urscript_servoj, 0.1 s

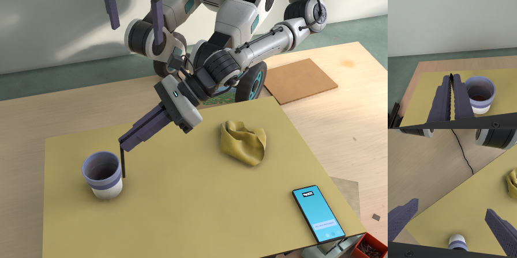R joints 72 10 -78 102 -106 102 -91, 372 20 312, 0 0 -100, 0 100 0, 128. L joints 21 31 -25 85 59 -37 -30, 638 179 232, 72 -50 -49, -58 -81 -3, 7. Torso joints 18. Camera 989 555 825, -58 -34 -74, -51 86 0
servoj([1.2580, 0.1678, -1.3528, 1.7771, -1.8459, 1.7871, -1.5962]) # right
rq_move(0) # right
servoj([0.3702, 0.5343, -0.4339, 1.4913, 1.0374, -0.6387, -0.5161]) # left
rq_move(241) # left
set_torso([0.018])

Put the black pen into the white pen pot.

servoj([0.3986, 0.4161, -0.4689, 1.3988, 1.0204, -0.5207, -0.5621]) # left
rq_move(255) # left
